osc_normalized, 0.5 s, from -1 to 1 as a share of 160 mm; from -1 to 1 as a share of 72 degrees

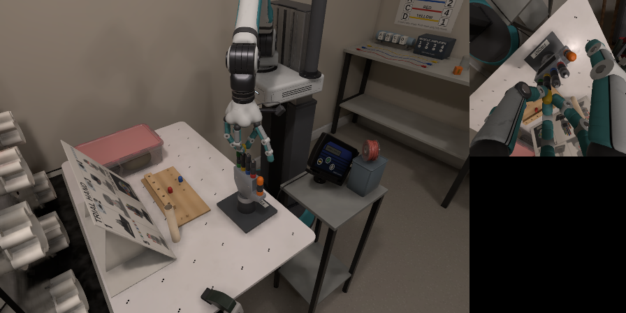R 400 453 261, 1 0 -100, 100 8 1, 11, tips 0 -13 146, 89 -29 145, 8 10 146, -9 11 147, -90 -29 145. Base. Camera 730 1063 743, -35 -72 -60, -89 46 -3

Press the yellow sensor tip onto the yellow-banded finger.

[-0.003, -0.002, -0.056, 0.000, -0.007, 0.000, 1.00, 0.000, 0.000, 0.000, 0.000, 0.000, 0.000, 0.000, 0.000, 0.000, 0.000, 0.000, 0.000, 0.000, 0.000, 0.000, 0.000, 0.000, 0.000]
